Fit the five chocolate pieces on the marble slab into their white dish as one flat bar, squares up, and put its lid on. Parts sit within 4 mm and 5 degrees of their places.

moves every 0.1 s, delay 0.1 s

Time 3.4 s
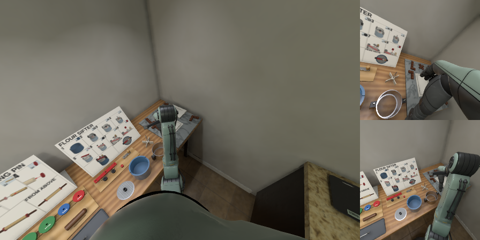C546 R473643375500600500464500593115t519487648i527625649m505626650r484626645e492655298 E478546

hold
R500497500
R500490500e500491500
R500482500e500482499
R500477500e500477501
R500475499e500477504
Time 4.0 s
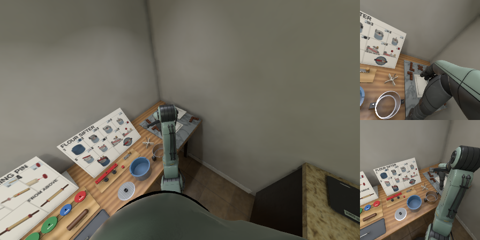C546 R473642375500600500464500593115t519487648i527625649m505626650r484626645e492656298 E478546

R500477500e500479502
R500480500e500480500
R500483500e500482498
R500489500e500486495
hold
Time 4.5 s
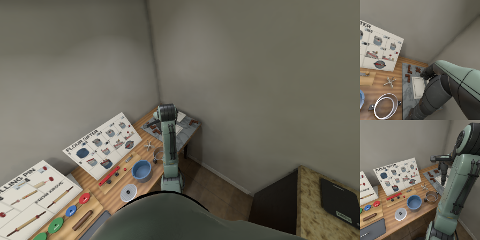C546 R473642375500600500464500593115t519487648i527625649m505626650r484626645e492655299 E478546

hold
hold
hold
hold
Rm500499500
Ri498500500m500482500r500490501
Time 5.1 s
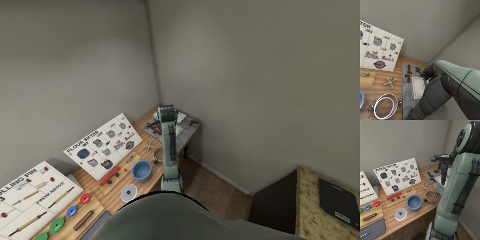C546 R473643375500600500464500593115t519487648i527625649m505626650r484626645e492655298 E478546

Ri495500500m500452485r500456495
Ri493500499m502437458r502427464
Rm503451445r503440441
Rm503478459r503472448
Rr501496472
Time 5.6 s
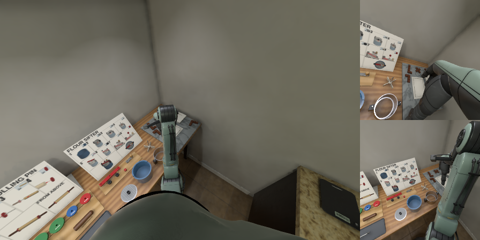C546 R473643375500600500464500593085t519487647i520625648m507558609r485552610e492655298 E478546

Rm500499494r500500490
Rr500500495
hold
hold
hold
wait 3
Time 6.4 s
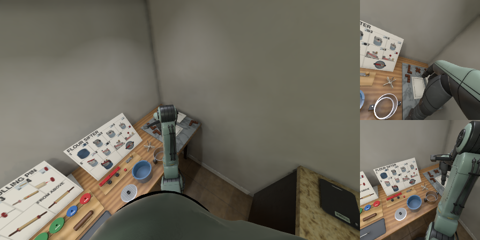C546 R473643375500600500464500593083t520487647i520625648m508553590r487548580e492655298 E478546

R488502496500498500500t500502501i500492502
R474503490500495500500t500505501i500488502
R458505483500491500500t500508501i500487501
R446508476500488500500t500510501i500489500
R443509470500486500500t500510501i500490500
R444508467500486500500t500506500i500490496
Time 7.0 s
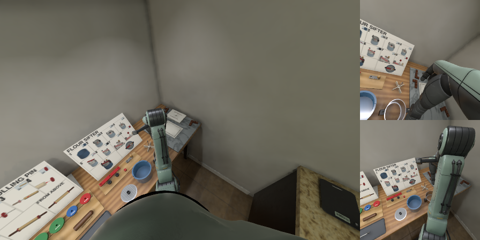C546 R455645368500600500453500588068t520494648i520609650m508553590r487548580e485657294 E478546

R446508464500487501500t500504499i500490491
R448508461500486501500t500503498i501491486
R451509457499486501500t500506499i502491485
R453509455499486501500t500508499i502491490
R456509452499486501500t500509495i502491496
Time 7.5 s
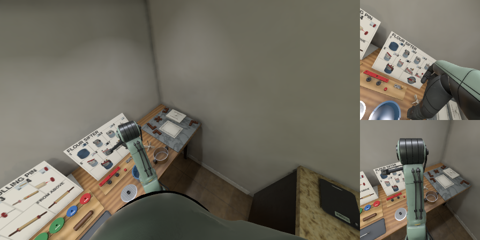C546 R425650347501600500431500572048t520505649i521592635m508553590r487548580e476660283 E478546

R459509449500486501500t500511488i500497499
R463509447500486501500t501511482i500497500
R466509445499485501500t502510486
R470509443499485501500t501510492
R473509441499485501500t500501502i501497499
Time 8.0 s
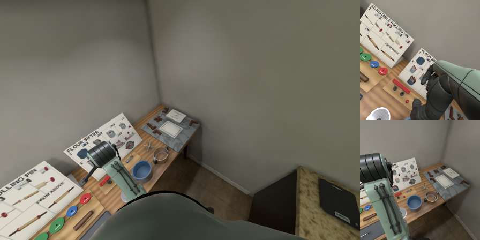C546 R403655319501600501414501551026t521523631i523583631m508553590r487548580e472663270 E478546

R477510439499485501500t500506501i502490496m500500497r500501497
R480509438499485501500t501497499i500501500m500500501r500501500
R485509436499485501500t501500497i499503501m500500501r500500501
R489510435498485501500t501502498i499505502
R493510436498484500500t500504499
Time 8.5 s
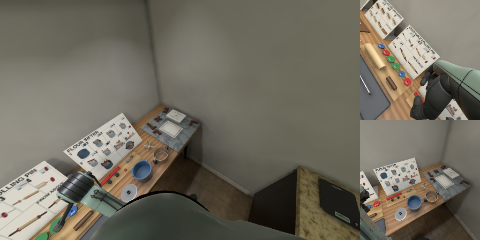C546 R390660285501600501403500525022t522526630i523581630m508552590r487549579e474665257 E478546

R497509439499485500500
R500507452499489501500
R501505469498492501500
R501502486
R501501497499499500500
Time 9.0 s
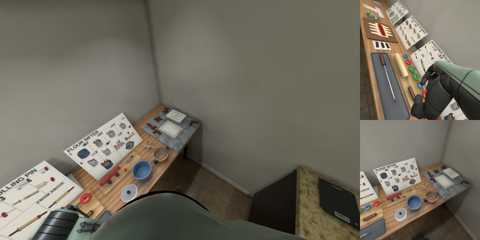C546 R388665256500600501400500501018t522530629i523582630m508552590r487548580e479667251 E478546

R500500501
hold
hold
B501500496
B504500489
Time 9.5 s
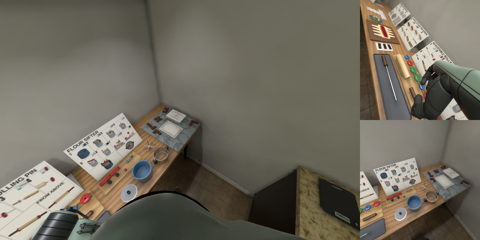C546 R388665255500600500400500500018t522530629i523582630m508552590r487548580e480667250 E478546

B507500480
B510500472
B512500464
B514499458
R501500501 B517499452
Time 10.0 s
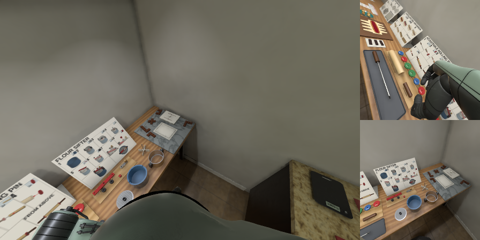C546 R388665255500600500400500500018t522530629i523582630m508552590r487548580e480667250 E478546

B519499448
B520499443
B521499439
B522499437
B522499436
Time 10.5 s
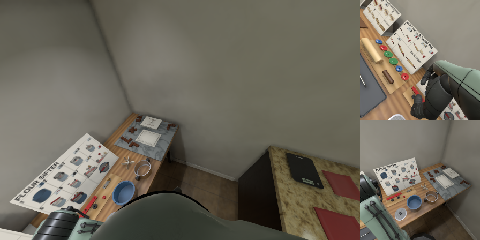C546 R389665256500600500400500500018t522530629i523582630m508552590r487548580e480667250 E478546

B523498434
B523498434
B522499438
B521499441
B520499443
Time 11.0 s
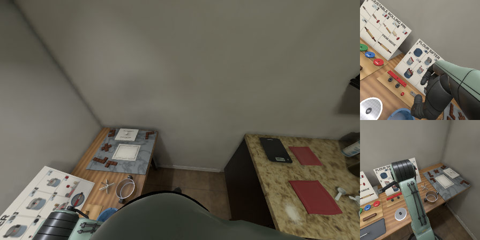C546 R389665255500600500400500500018t522530629i523582630m508552590r487548580e480667250 E478546

B519499447
B517499452
B514499458
B512499466
B510499473
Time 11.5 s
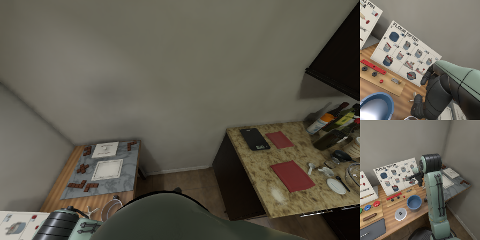C546 R389665255500600500400500500018t522530629i523582630m508552590r487548580e480667250 E478546

B507499480
R500500499 B504500488
R500500498 B502500495
B505500498
B513500497
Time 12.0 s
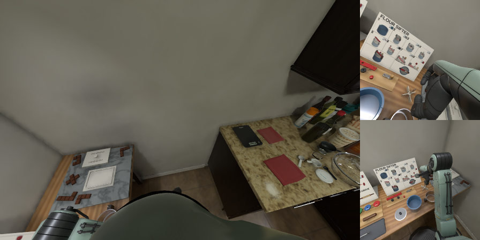C546 R389665255500600500400500500018t522530629i523582630m508552590r487548580e480667250 E478546

B523500496
B531499494
B539499493
R499500502 B546500493
B551500492
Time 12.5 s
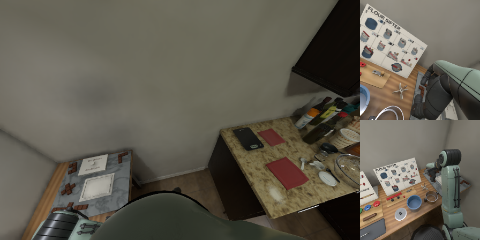C546 R389665255500600500400500500018t522530629i523582630m508552590r487548580e480667250 E478546

B554499488
B558499487
B560499488
B560499488
B559499488
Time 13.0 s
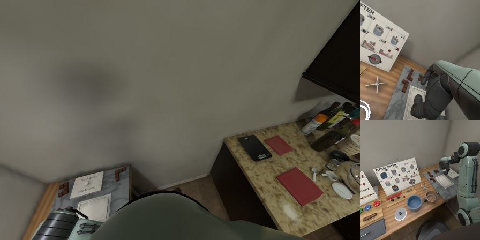C546 R388665255500600500400500500018t522530629i523582630m508552590r487548580e480667250 E478546

B557499488
B552499489
B546499491
B540500492
B533500494
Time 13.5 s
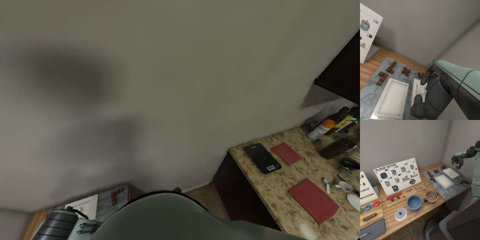C546 R388665255500600500400500500018t522530629i523582630m508552590r487548580e480667250 E478546

B525500494
B516500496
B507500498
hold
hold
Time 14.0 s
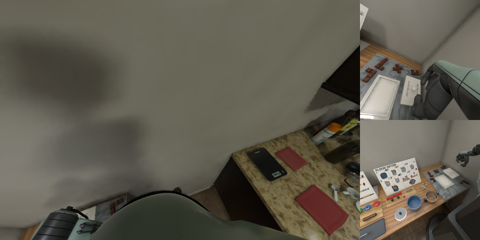C546 R389665255500600500400500500018t522530629i523582630m508552590r487548580e480667249 E478546

hold
hold
hold
hold
hold
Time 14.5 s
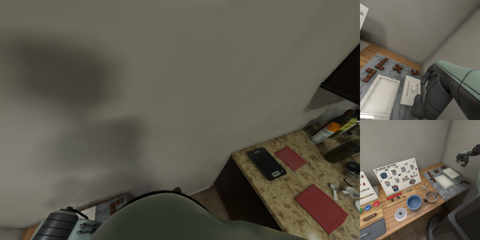C546 R388665255500600500400500500018t522530629i523582630m508552590r487548580e480667250 E478546

hold
E510500
E532500
E562501
E592502
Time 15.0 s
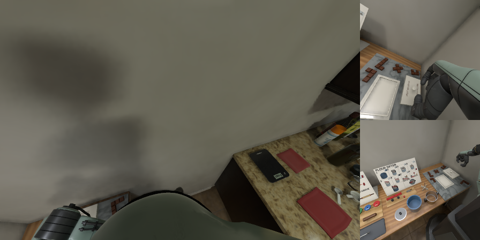C546 R389665260500600500400500505018t522530629i523582630m508552590r487548580e480667251 E481546

E619502
E640502
E654502
E659502
E655502
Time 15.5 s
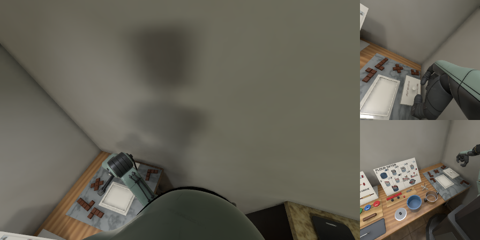C546 R426665322500600500423500564018t522530629i523582630m508552590r487548580e494667260 E518547

E642502
E621502
E594502
E562501
hold
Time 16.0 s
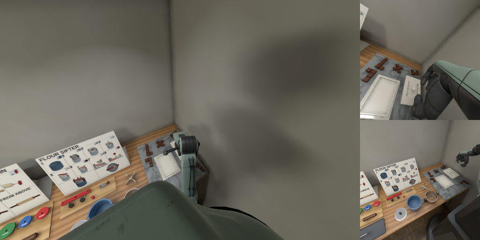C547 R505664350500600500487500599018t522530629i523582630m508552590r487548580e512667259 E561547

hold
hold
hold
hold
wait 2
R505509498500497499500
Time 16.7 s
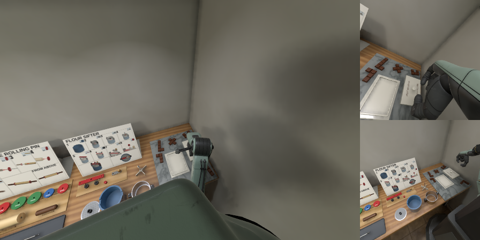C547 R518664349500600500498500600018t522530629i523582630m508552590r487548580e514667257 E567547

R511520496500494497500
R519534494501491495500
R525545492501488494500
R527550491502487493500
R528550491502486493500
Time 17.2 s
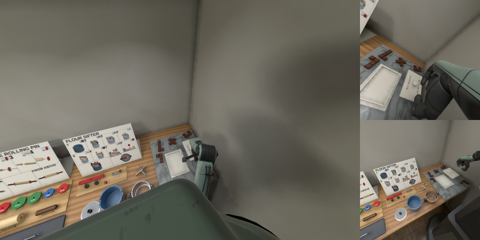C547 R526679346507600500485501599018t522530629i523582630m508552590r487548580e514668247 E567547

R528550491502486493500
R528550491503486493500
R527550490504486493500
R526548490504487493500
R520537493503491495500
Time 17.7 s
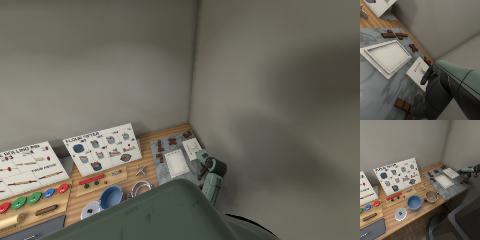C547 R542706341518598508458500591018t522530629i523582630m508552590r487548580e510668236 E567547

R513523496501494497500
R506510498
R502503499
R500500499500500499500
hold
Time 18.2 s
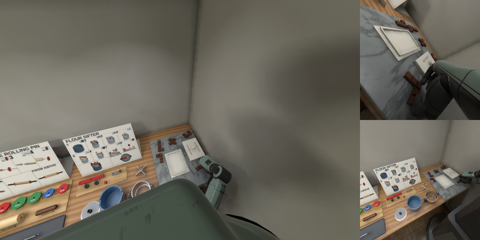C547 R548718339522597513449500586018t522530629i523582630m508552590r487548580e509668236 E567547

hold
hold
R500498502499507502500
R499497503498514504500
R498496504498520506500
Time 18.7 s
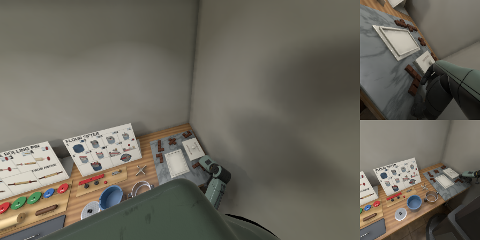C547 R548718339522597511453500588018t522530629i523582630m508552590r487548580e509668236 E567547

R497496504498525508500
R497497505498527509500
R498498505499528509500
R498498505500528508500
R497499503501528508500
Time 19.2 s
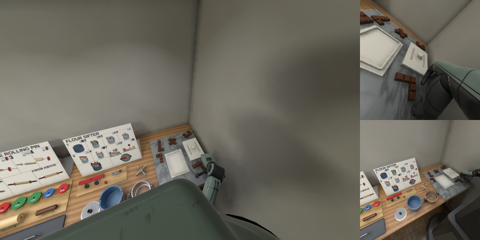C547 R547716342509600500498500600018t522530629i523582630m508552590r487548580e509668235 E567547

R498500503503528509500
R498501503504527508500
R498502503504527508500
R497502503504527508500
R497503502505526507500
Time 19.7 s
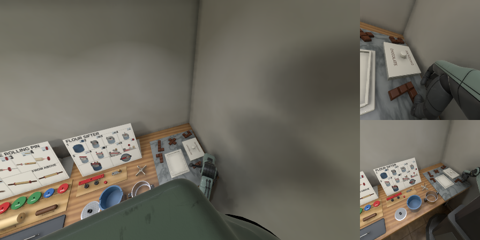C547 R545716344493600505550499587018t522530629i523582630m508552590r487548580e509668232 E567547

R497503502505526506500
R497503502505524505500
R498503502505519504500
R498503501504513502500
R499501500502506501500
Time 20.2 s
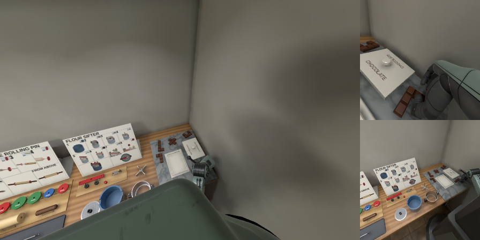C547 R543718345488597519583500556018t522530629i523582630m508552590r487548580e510667230 E567547

R500500500
hold
hold
R500506500
R500512500499500500500
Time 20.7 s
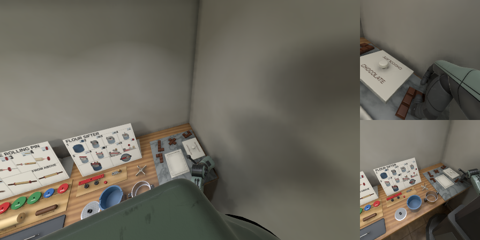C547 R543718346488597521586500551018t522530629i523582630m508552590r487548580e510667229 E567547

R500513500
R500512500
R500508500
R500505500
hold
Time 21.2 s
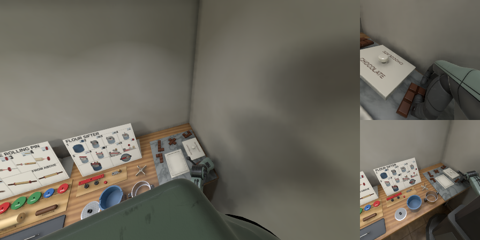C547 R543725345488597520586500551018t522530629i523582630m508552590r487548580e510667230 E567547

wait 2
Rt500503500i500497500
Rt500504500i500495500
Rt500504500
Rt500503500i501495500
Rt500502500i501495500
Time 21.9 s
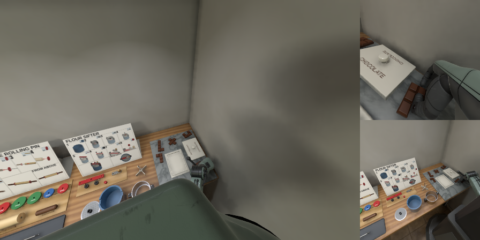C547 R543725346488597520586500551012t522534629i523578631m508552590r487548580e510667230 E567547

Rt500502500i501495500
Rt500501500i500495500
Rt500501499i500497499m500500499r500500499
Rt500503498i500497498m500500497r500500497
Rt500506497i501494497m500500496r500500496
Rt500507498m500500496r500500496
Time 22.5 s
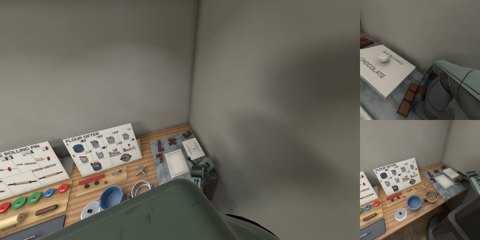C547 R543725346488597520586500551009t522535629i524574631m508553588r487549579e510667230 E567547

Ri501492497m500500496r500500497
Rt501507497m500500496r500500497
Rt501508497i502491496m500500496r500501497
hold
R500500500t501509496i502490495m500500497r500501497
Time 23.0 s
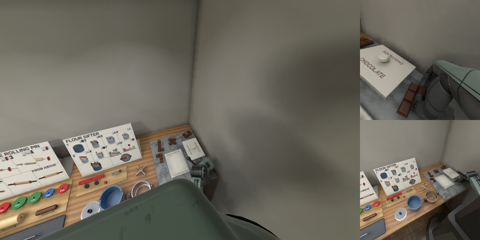C547 R543725346488597520586500551009t522535629i524574631m508553582r487549573e510667230 E567547

R500497500
R500493500t501511496i502489495m500501497r500501497
R499488500
R499486500
R500486500t501511495i501490495m500501499r500501499
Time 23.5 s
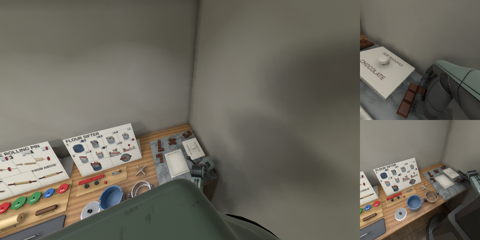C547 R543722345488597520586500551009t522535630i525573631m508554577r487551569e510667230 E567547

R500489500
hold
hold
hold
hold
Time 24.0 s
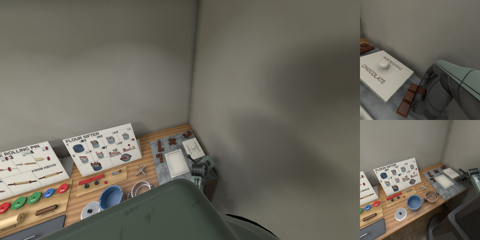C547 R543717345488597521586500551010t522535630i524573631m508555576r487551568e510667230 E567547

R493497503500495500500
R483493506500488500500
R471492511501479501500
R461493515501473502500
R457494516500470502500
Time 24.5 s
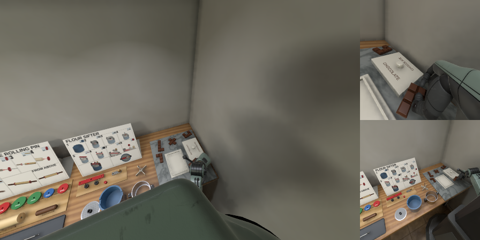C547 R533715349483597517571500570010t522535630i524573631m508555576r487551568e510667230 E567547

R457496516500469502500
R457499517500469502500
R457501517500469503500
R456504516500469503500
R456506517499469502500
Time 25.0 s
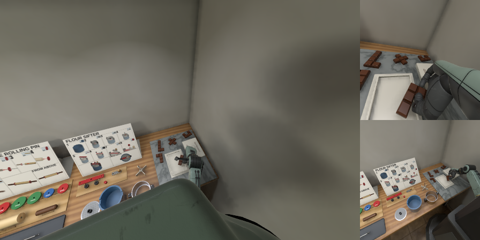C547 R508714358474597503521502598010t522535630i524573631m508555576r487551568e512668239 E567547

R456507517499469502500
R457508517499471503500
R467507513499478502500
R479505508500486502500
R490503503500493502500
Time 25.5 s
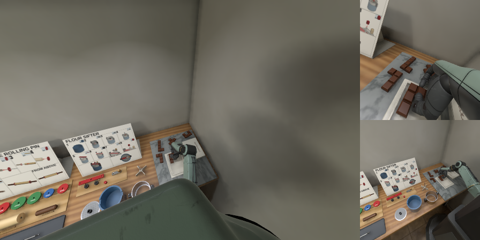C547 R487718365474596488471504596010t522535630i524573631m508555576r487551568e513667257 E567547

R497500500500498501500
hold
hold
R501502500501500500500
R502503500
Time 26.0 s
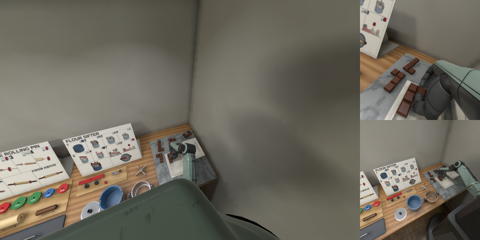C547 R486719366474596487467503594010t522535630i524573631m508555576r487551568e513666260 E567547

R502504499501500500500
R501504500
R500505500
R500504500
R499503500
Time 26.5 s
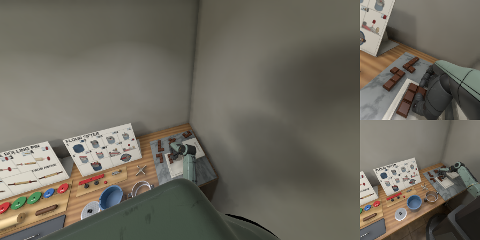C547 R486721366474596489467502594010t522535630i524573631m508555576r487551568e513666260 E567547

hold
hold
R500502500t501508496i501493496
Rt500503499i500497499
Rt500499500i500500501
R500501500i500501501
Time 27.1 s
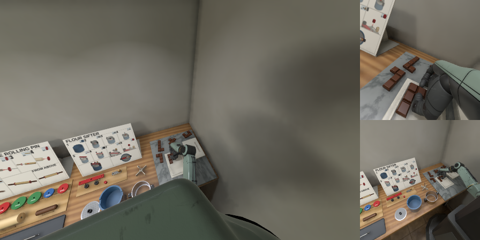C547 R486722366474596489467502594010t523535630i524573631m508555576r487551568e513666260 E567547

R500500500t500499500
R500499500t500499500i500503501
R500494500t500497500i499505500
R500488501500501500500t500494500i499511499m500499504r500499503
R504486507500506499500t500496499i499508499m500499507r500498507
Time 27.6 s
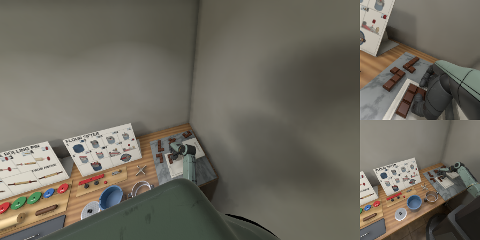C547 R486721366474596489467502594013t523533630i524576631m508555576r487551568e513666260 E567547

R508486516500512499500t500499499i500504500m500500507r500497508
R514490528500521500500m500500507r500499506
R519493538501529499500i500499500m500499506r500499505
R521496541501531499500t500501500r500500503
R521500540501531499500m500499502
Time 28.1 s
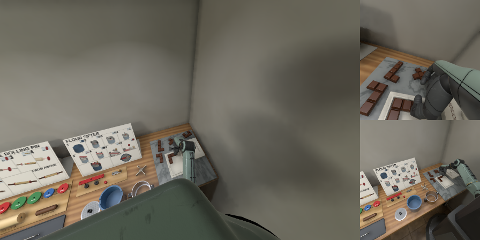C547 R492714378473596497498502600020t522529629i523583631m508553587r487549578e512665264 E567547

R520502539501530498500m500500501r500500501
R518503538501529497500
R518504537501529498500
R517504536501528498500
R516505534500526498500
